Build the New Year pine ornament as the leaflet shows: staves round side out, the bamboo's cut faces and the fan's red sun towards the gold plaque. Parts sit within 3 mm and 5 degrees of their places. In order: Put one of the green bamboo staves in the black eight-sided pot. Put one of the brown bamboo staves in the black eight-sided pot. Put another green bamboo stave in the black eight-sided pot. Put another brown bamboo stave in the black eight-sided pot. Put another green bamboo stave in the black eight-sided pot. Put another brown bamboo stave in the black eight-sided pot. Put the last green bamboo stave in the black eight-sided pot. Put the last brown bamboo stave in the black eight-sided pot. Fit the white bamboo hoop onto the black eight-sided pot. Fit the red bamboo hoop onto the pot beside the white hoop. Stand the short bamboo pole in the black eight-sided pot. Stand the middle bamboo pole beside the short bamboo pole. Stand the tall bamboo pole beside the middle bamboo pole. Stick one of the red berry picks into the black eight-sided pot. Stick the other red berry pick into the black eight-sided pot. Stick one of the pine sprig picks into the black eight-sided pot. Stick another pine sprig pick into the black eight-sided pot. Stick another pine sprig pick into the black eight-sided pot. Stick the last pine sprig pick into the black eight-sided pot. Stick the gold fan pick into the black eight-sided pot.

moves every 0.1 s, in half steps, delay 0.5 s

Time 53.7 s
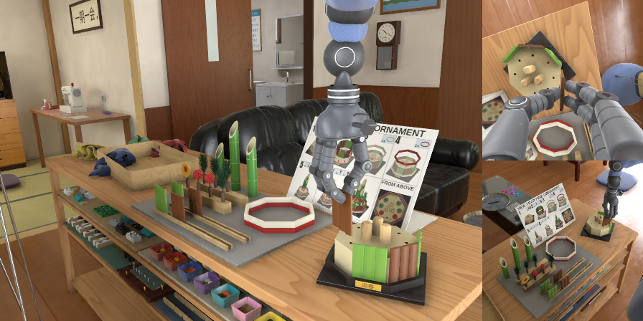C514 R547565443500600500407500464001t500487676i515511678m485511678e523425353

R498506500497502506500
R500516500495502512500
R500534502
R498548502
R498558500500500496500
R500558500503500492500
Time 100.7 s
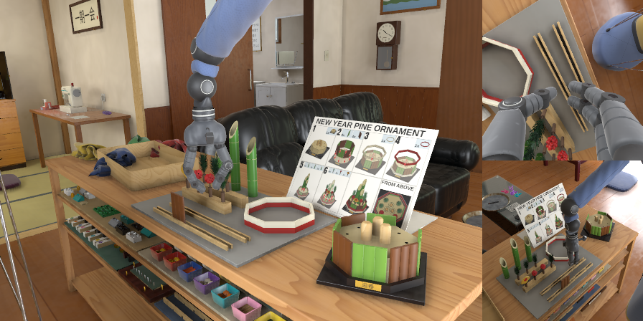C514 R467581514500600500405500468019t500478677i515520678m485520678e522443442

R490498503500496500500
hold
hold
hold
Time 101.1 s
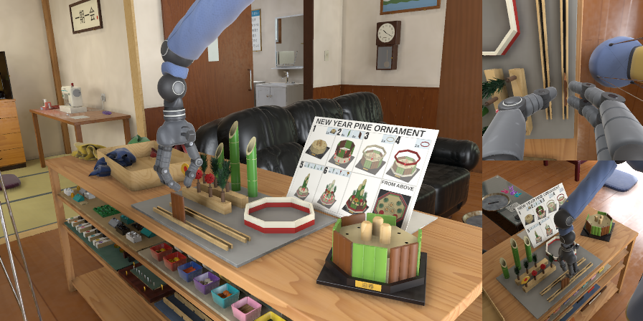C514 R450581520500600500422500437019t500478677i515520678m485520678e516444455

hold
hold
R496514502
R496528504
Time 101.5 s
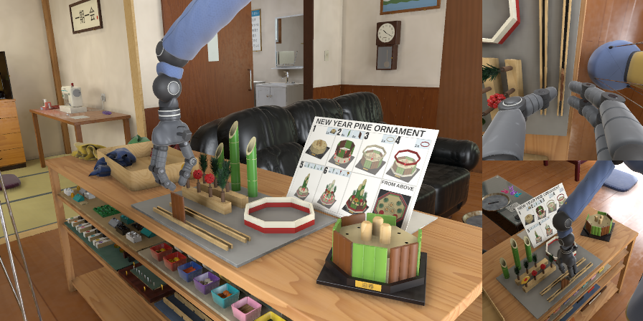C514 R449581521500600500425500434019t500478677i515520678m485520678e516444456

R498538504
R498538502
R496532498
R498522500e500510496
hold
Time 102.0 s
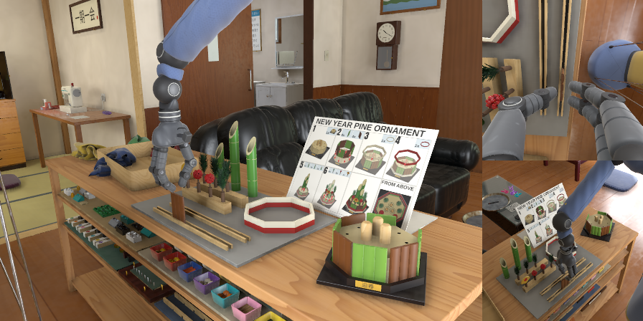C514 R448584522500600500425500434019t500478677i515520678m485520678e515446457

R496502500
hold
Rt500506500i500494500m500495500
hold
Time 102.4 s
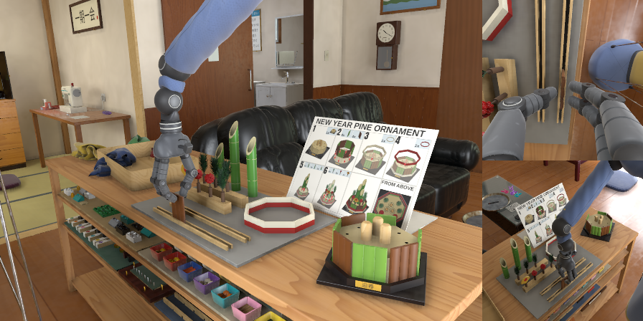C514 R449591522500600500425500434019t500478677i515520678m485520678e514451457

Rt500506500m500495500
Rt500506500i500494500m500494500
Rt500506500i500494500m500495500
Rt500506500i500494500m500494500
Rt500504499i500497499m500498499
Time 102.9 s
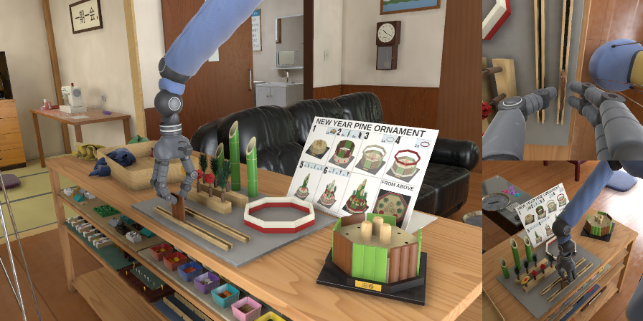C514 R448592522500600500425500434015t500481677i515518678m485519678e514451457

Rt500509496i500493497m500493497
Rt500515492i500489494m500489494
Rt500516491i500487493m500487494
Rt500517492i500486494m500487495
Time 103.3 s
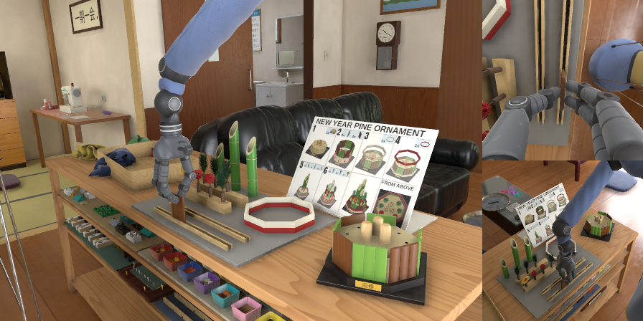C514 R448592522500600500425500434004t500487678i515512679m485513679e514450457

hold
Rt500516493
hold
hold
hold
